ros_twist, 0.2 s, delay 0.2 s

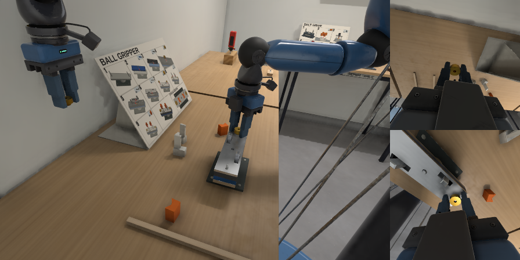R 317 -119 90, 0 0 -100, 82 -57 0, 30. L 696 109 208, 0 0 -100, -2 -100 0, 25. Base. Camera 292 459 426, 23 -82 -52, -95 -30 6

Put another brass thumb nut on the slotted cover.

right_twist: {linear: {x: -0.003, y: 0.001, z: 0.001}, angular: {x: 0.00, y: 0.00, z: 0.00}}
right_gripper: {position: 0.023}
left_twist: {linear: {x: 0.000, y: 0.000, z: 0.000}, angular: {x: 0.00, y: 0.00, z: 0.00}}
left_gripper: {position: 0.019}
cmd_vel: {linear: {x: 0.000, y: 0.000}, angular: {z: 0.00}}
